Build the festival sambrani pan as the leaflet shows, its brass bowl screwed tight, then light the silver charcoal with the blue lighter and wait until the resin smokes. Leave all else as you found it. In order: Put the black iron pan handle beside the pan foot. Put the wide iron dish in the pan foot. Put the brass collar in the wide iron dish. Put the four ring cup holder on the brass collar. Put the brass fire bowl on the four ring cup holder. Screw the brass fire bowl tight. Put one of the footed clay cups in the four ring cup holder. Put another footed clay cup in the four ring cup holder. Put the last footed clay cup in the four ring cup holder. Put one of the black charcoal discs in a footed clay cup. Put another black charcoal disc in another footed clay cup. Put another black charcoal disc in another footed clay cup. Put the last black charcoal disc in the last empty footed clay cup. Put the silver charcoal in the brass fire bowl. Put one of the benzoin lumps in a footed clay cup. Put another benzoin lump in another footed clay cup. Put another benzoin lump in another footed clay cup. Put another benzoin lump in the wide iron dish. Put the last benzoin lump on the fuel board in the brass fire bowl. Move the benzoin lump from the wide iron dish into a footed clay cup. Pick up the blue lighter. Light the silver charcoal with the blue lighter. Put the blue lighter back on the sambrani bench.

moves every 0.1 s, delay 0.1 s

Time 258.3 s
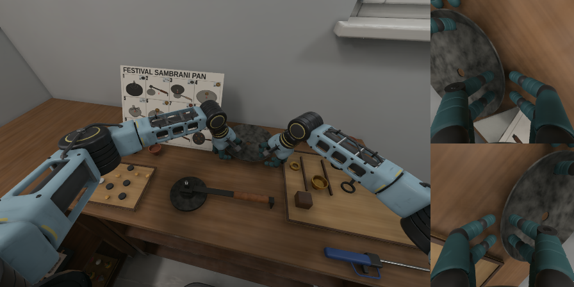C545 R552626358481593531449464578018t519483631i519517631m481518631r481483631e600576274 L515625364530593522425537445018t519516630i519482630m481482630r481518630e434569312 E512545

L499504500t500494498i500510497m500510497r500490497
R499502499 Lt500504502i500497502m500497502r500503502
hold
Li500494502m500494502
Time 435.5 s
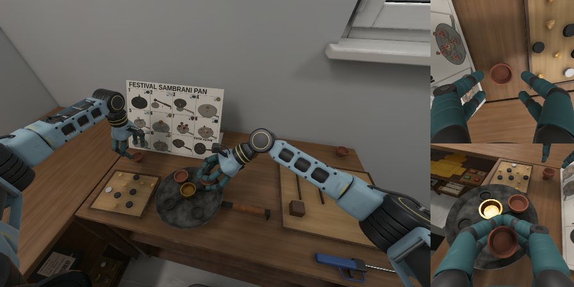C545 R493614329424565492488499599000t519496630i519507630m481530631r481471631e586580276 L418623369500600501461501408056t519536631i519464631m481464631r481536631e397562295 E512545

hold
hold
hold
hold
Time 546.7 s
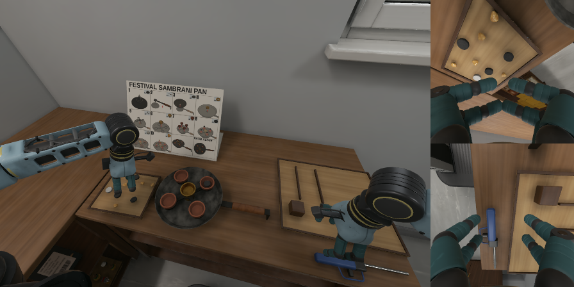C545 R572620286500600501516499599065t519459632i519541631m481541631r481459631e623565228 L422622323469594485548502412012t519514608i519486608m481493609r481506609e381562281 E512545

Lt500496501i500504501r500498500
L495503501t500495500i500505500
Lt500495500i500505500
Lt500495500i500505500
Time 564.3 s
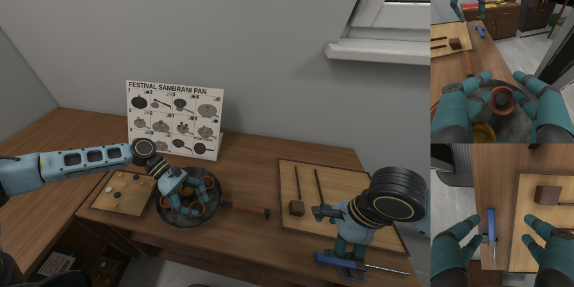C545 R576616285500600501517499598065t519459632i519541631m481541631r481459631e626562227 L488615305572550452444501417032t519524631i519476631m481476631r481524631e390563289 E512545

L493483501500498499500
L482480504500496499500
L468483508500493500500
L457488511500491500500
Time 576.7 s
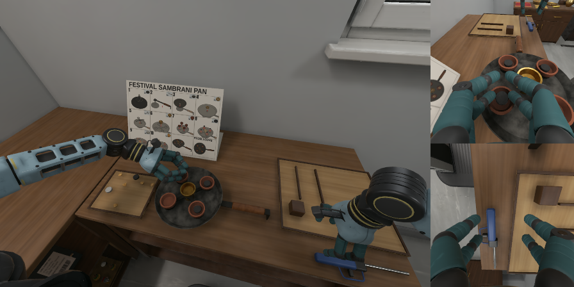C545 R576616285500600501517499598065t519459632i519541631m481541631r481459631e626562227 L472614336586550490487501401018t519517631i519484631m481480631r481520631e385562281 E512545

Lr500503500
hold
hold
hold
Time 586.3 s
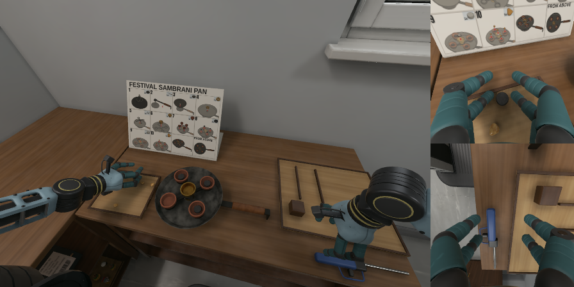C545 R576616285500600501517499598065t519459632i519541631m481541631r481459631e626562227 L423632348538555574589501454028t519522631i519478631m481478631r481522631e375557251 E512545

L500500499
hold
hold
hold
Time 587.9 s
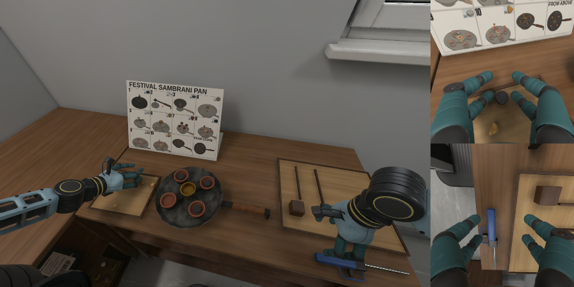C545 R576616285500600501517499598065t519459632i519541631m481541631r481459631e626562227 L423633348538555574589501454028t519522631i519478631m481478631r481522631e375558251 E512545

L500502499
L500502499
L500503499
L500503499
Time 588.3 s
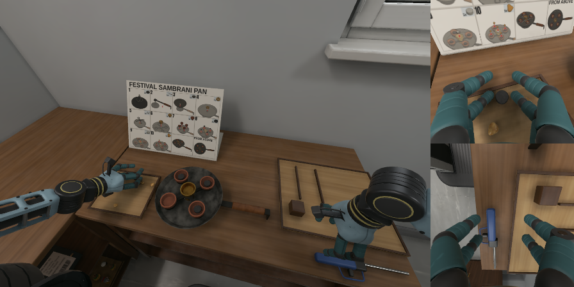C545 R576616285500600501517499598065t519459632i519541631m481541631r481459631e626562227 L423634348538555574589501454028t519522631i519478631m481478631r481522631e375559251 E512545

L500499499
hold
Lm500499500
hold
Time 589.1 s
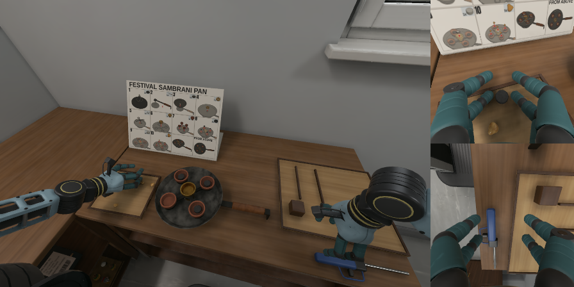C545 R576616285500600501517499598065t519459632i519541631m481541631r481459631e626562227 L423634348538555574589501454028t519522631i519478631m481478631r481522631e375559251 E512545

Lt500496500i500505500r500495500
Lt500496500i500505500m500505500r500495500
Lt500496500i500505500m500501500r500499500
Lt500496500i500505500m500500499
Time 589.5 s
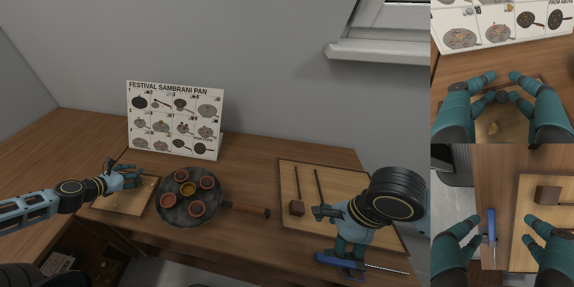C545 R576616285500600501517499598065t519459632i519541631m481541631r481459631e626562227 L423634348538555574589501454015t519516631i519485631m481482632r481518632e375559251 E512545

Lt500496500i500505500m500500499r500500499
Lt500496500i500505500
Lt500496500i500505500
Lt500496500i500505500m500499500
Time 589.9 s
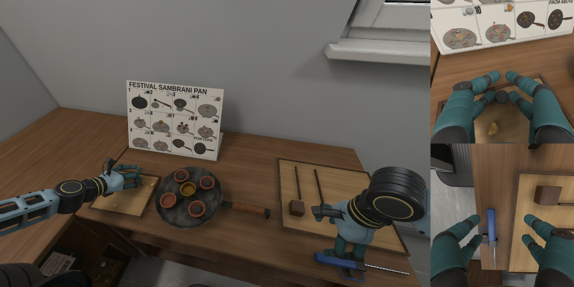C545 R576617285500600501517499598065t519459632i519541631m481541631r481459631e626562227 L423634348538555574589501454006t519512631i519490631m481481631r481519631e375559251 E512545

Lt500496500i500505500
Lt500496500i500504500
Lt500495500
Lt500497499i500505498m500505499r500495499
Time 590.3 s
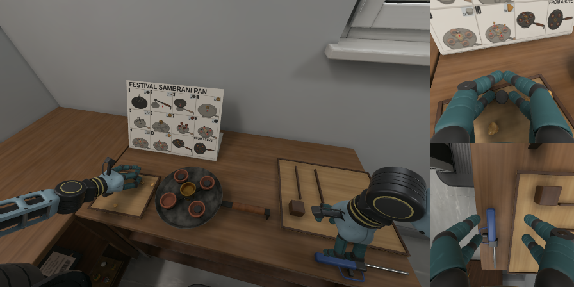C545 R576616285500600501517499598065t519459632i519541631m481541631r481459631e626562227 L423634348538555574589501454000t519508631i519494632m481480631r481518631e375559251 E512545

Lt500499499i500502499m500501500r500499500
Lt500497499m500501500r500499500
L500500499t500496499i500506498m500504499r500496499
Lt500495499i500507498
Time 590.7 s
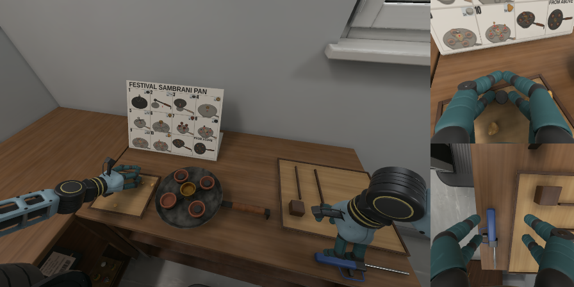C545 R576616285500600501517499598065t519459632i519541631m481541631r481459631e626562227 L423634348538555574589501454000t519507631i519494632m481481631r481518631e375559251 E512545

Li500507497
L500500499t500496498
hold
hold
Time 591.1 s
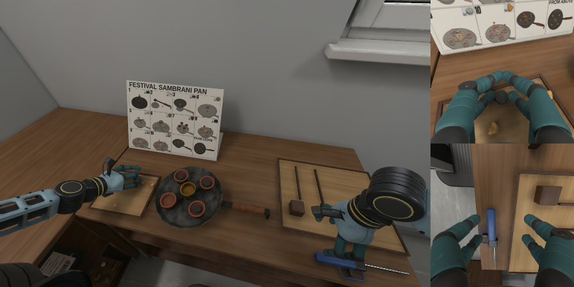C545 R576617285500600501517499598065t519459632i519541631m481541631r481459631e626562227 L423634348538555574589501454000t519506631i519494632m481481631r481517631e375559251 E512545

hold
hold
hold
hold
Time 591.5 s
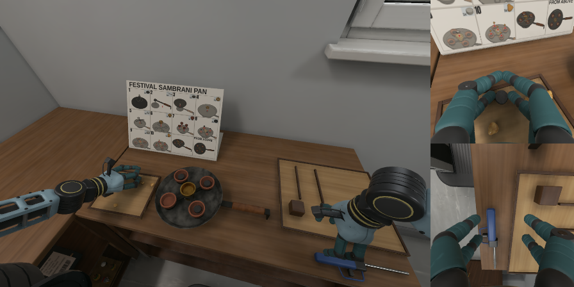C545 R576617286500600501517499598065t519459632i519541631m481541631r481459631e626562227 L423634348538555575589501454000t519506631i519494632m481481631r481517631e375559251 E512545

hold
hold
hold
L500499499
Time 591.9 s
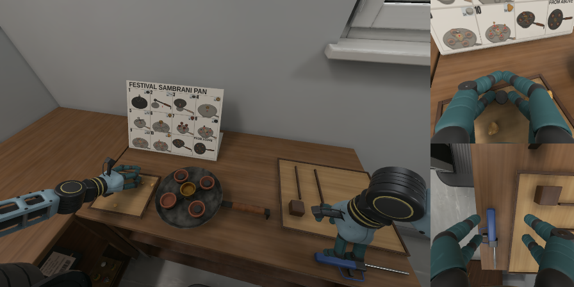C545 R576617286500600501517499598065t519459632i519541631m481541631r481459631e626562227 L423634348538555575589501454000t519506631i519494632m481481631r481517631e375559251 E512545

hold
hold
hold
hold
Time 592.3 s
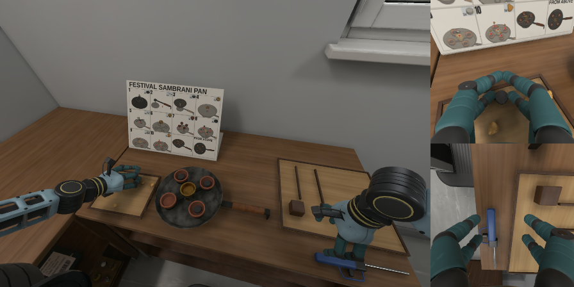C545 R576616285500600501517499598065t519459632i519541631m481541631r481459631e626562227 L423634348538555574589501454000t519506631i519494632m481481631r481517631e375559251 E512545

L500498499
L500496499
L500495499
L501494500
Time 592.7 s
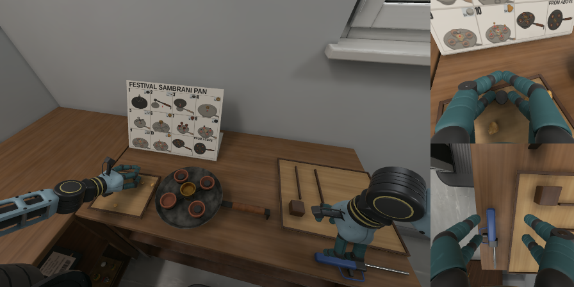C545 R576616285500600501517499598065t519459632i519541631m481541631r481459631e626562227 L423633348538555574589501454000t519506631i519494632m481481631r481517631e375559251 E512545

L501494499
L501494500
L500495499
L500496499
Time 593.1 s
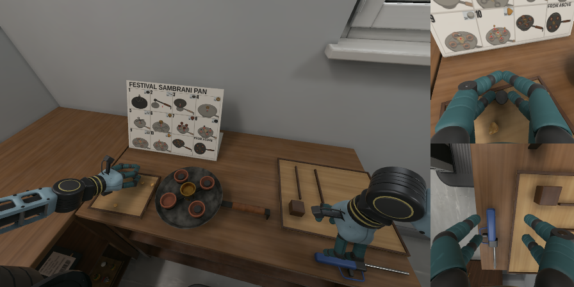C545 R576617285500600501517499598065t519459632i519541631m481541631r481459631e626562227 L423631348538555574589501454000t519506631i519494632m481481631r481517631e375557251 E512545

hold
hold
hold
hold
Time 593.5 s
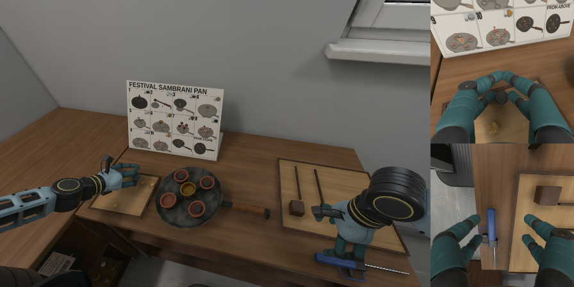C545 R576616285500600501517499598065t519459632i519541631m481541631r481459631e626562227 L423631348538555574589501454000t519506631i519494632m481481631r481517631e375556251 E512545

L501495498500501500500
L502490497500502500500
L504482496500504500500
L507475495501506500500
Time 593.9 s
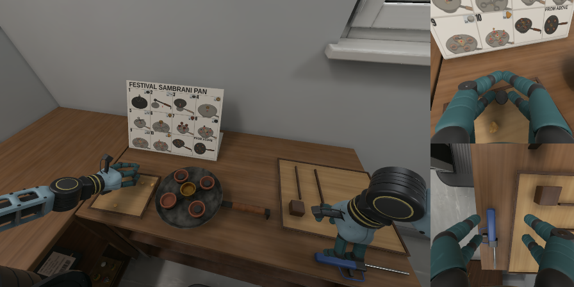C545 R576616285500600501517499598065t519459632i519541631m481541631r481459631e626562227 L423629347539555574588501453000t519506631i519494632m481481631r481517631e375555250 E512545

L510466493500508500500m500504499
L513460491500510500500
L516461487500513500500e501478488
L519465485500516500500e501488485
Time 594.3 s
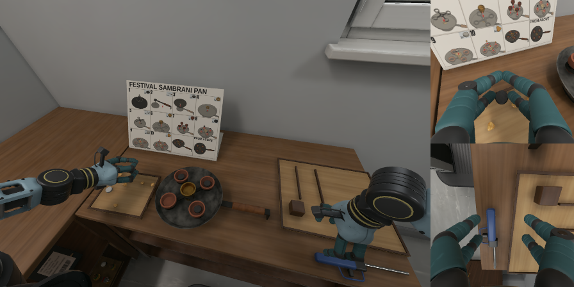C545 R576617285500600501517499598065t519459632i519541631m481541631r481459631e626562227 L426618345545555570584501445000t519506631i519494632m481482631r481517631e375547249 E512545

L521473483500519500500e500499485
L523480481500521500500e500504489
L525485480500523499500e500506495
L526488479500523499500e500507499
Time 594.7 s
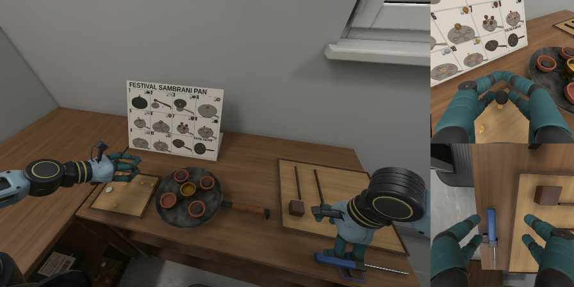C545 R572620286500600501516499599065t519459632i519541631m481541631r481459631e623566228 L430613337560555558569501428000t519506631i519494632m481482631r481517631e371548242 E512545

L528490479500524499500
L529491477500524499500
L531494475500524499500
L533497472500523500500
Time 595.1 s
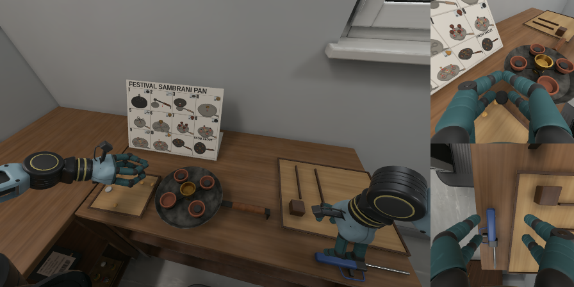C545 R576616286500600501517499598065t519459632i519541631m481541631r481459631e626562227 L443606332572555542550500413000t519506631i519494632m481482631r481517631e375545245 E512545

L536499470501523500500
L538500469501523500500
L537501470500523499500
L536502471499521499500
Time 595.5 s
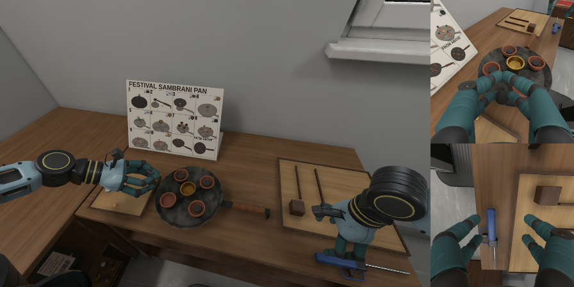C545 R576616285500600501517499598065t519459632i519541631m481541631r481459631e626562227 L456606321581555520523501403000t519506631i519494632m481482631r481517631e375547250 E512545

L529506476500517500500
L521510482500513500500
L513514489500508500500
L506517494
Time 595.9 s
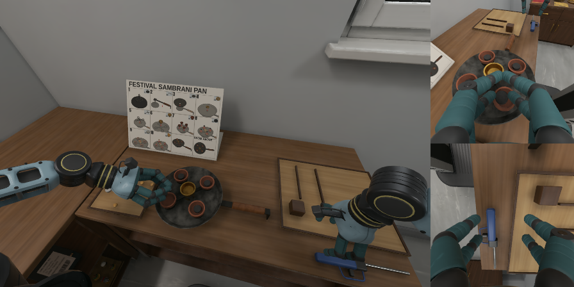C545 R576616285500600501517499598065t519459632i519541631m481541631r481459631e626562227 L464608314583555507507501400000t519506631i519494632m481482631r481517631e375549254 E512545

L502515497
L500512499
L500507499
hold
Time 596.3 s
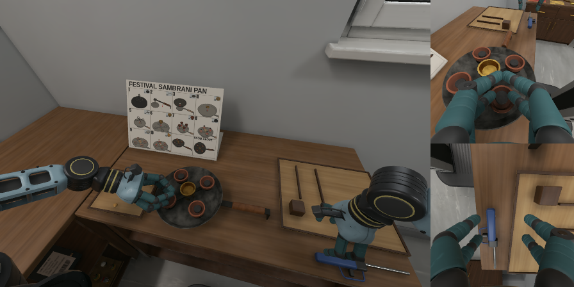C545 R576616285500600501517499598065t519459632i519541631m481541631r481459631e626562227 L465613314584555505505501400000t519506631i519494632m481482631r481517631e375550258 E512545

hold
hold
hold
Lt500498499i500504498m500503499r500497499
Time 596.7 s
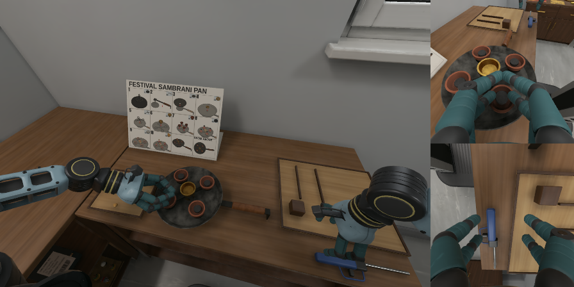C545 R576616285500600501517499598065t519459632i519541631m481541631r481459631e626562227 L465614314584555505505501400000t519506631i519494632m481482631r481517631e375550258 E512545

Lt500506500i500495499m500499500r500501500
Lt500514500i500486500m500496500r500505500
Lt500516500i500483500m500495500r500506500
Lr500506500
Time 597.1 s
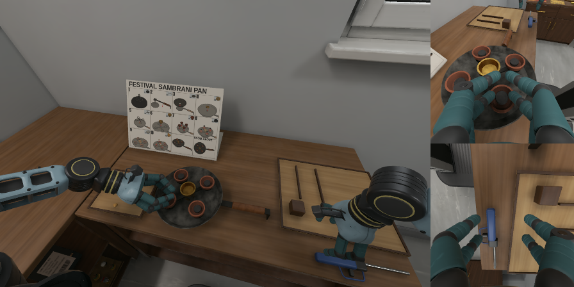C545 R576616285500600501517499598065t519459632i519541631m481541631r481459631e626562227 L465614314584555505505501400018t519518631i519484631m481479631r481521631e375550258 E512545

Lr500503500
hold
hold
hold
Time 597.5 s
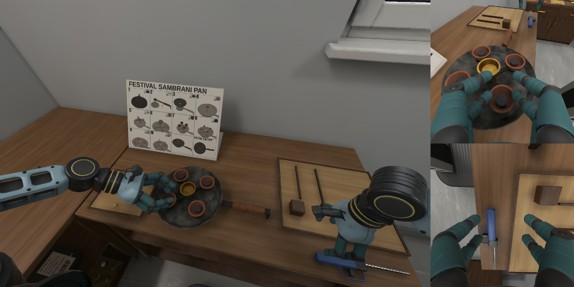C545 R576616285500600501517499598065t519459632i519541631m481541631r481459631e626562227 L465614314584555505505501400031t519523631i519477631m481477631r481524631e375550258 E512545

hold
L500495499
L500489499
L494483501
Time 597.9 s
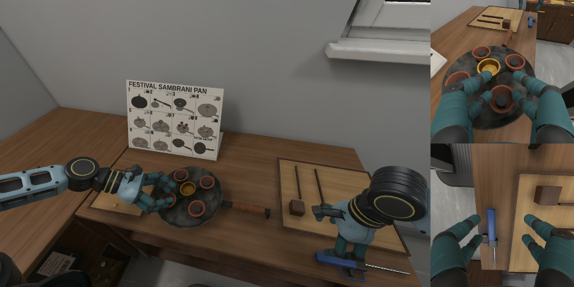C545 R576616285500600501517499598065t519459632i519541631m481541631r481459631e626562227 L465613313584555505505501400031t519524631i519476631m481477631r481524631e375550257 E512545

L482481505
L469483508500499499500
L458489512
L452494514500498498500
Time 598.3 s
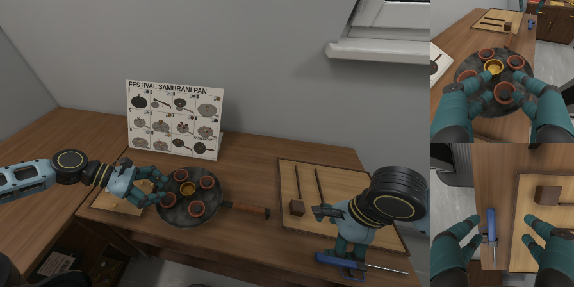C545 R576616285500600501517499598065t519459632i519541631m481541631r481459631e626562227 L457607316584554505506501400031t519524631i519476631m481477631r481524631e375548253 E512545

L449497515
L449498515500498499500
L448500515500498499500
L449503515500497499500
